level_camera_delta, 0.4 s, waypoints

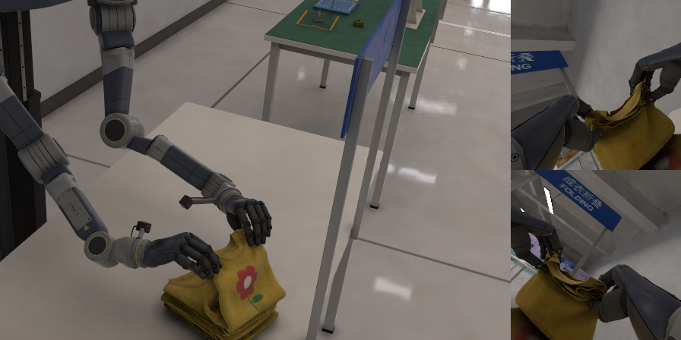R 6 887 1107, 87 44 -24, 42 -90 -11, 4, tips 16 40 123, 22 59 126, 4 59 126, -12 52 122, -28 54 109. L 85 885 1207, 36 46 -82, -18 89 42, 4, tips 17 -41 123, 20 -60 126, 5 -59 125, -12 -53 122, -28 -55 109. Base. Camera 1051, 5 50 86, 99 -11 0

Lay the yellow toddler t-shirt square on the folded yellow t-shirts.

R467536528504500515496t502527487i498481492m500490495r500500500l500500500 L468539526513500507496t502474487i500519493m500508497r500500500l500500500 B500500500
